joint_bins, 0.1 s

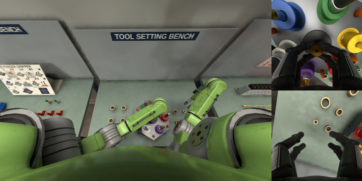R joints 40 -21 65 67 125 142 -35, 373 -445 184, 0 0 -100, -50 87 0, 67, tips 18 -41 147, 18 41 147, -18 41 147, -18 -41 147. L joints -59 -19 61 57 43 -123 -120, 280 -137 117, -1 1 -100, 75 -66 -1, 8, tips 20 11 145, 18 -13 145, -18 -12 145, -18 12 145. Torso joints 834. Base. Head 0 60. Camera 98 -3 864, 50 0 -87, 0 -100 0

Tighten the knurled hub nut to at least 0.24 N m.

128 128 128 128 128 128 128 136 128 128 128 128 128 128 128 128 128 128 128 128 128 129 123 135 129 127 89 0 128 128 128 128 127 128 128 128 128 128 128 128 128 128 128 128 128 128
